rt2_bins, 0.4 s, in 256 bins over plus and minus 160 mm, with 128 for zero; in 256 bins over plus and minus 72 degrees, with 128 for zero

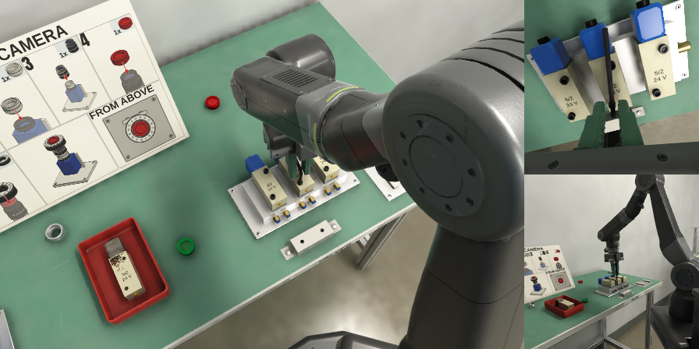R 400 267 927, -14 -8 -99, 52 -86 0, 14. Base. Camera 25 233 1594, 46 12 -88, 25 -97 -1

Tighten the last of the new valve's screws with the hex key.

0 128 128 128 128 128 128 254 128 128 128
